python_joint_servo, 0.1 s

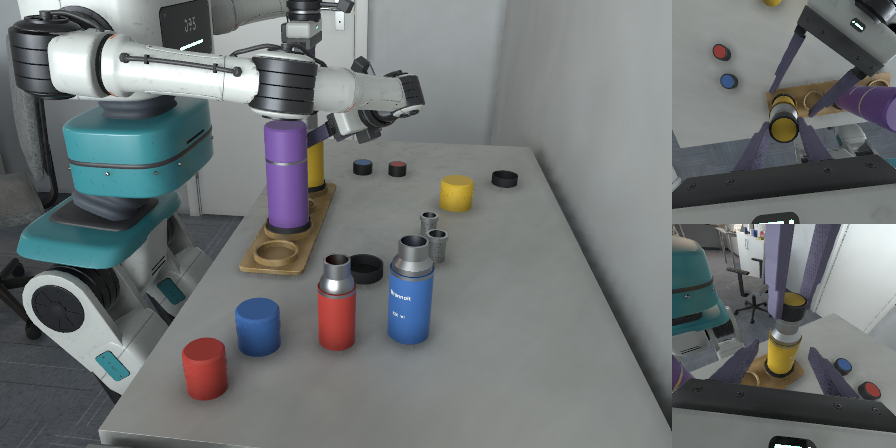R joints 85 -2 -102 61 -27 73 85, 333 185 138, -67 55 -50, 63 78 0, 92. L joints 94 59 -71 136 108 -104 80, 297 214 205, 0 0 -100, 1 -100 0, 50. Torso joints 303. Base. Camera 552 -970 501, -15 89 -43, 99 16 0
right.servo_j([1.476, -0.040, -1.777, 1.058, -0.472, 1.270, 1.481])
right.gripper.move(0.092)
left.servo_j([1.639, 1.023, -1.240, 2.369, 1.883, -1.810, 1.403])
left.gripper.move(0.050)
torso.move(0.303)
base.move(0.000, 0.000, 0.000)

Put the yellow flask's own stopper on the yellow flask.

right.servo_j([1.453, -0.066, -1.789, 1.083, -0.484, 1.213, 1.490])
left.servo_j([1.617, 1.030, -1.251, 2.381, 1.854, -1.795, 1.401])
left.gripper.move(0.040)
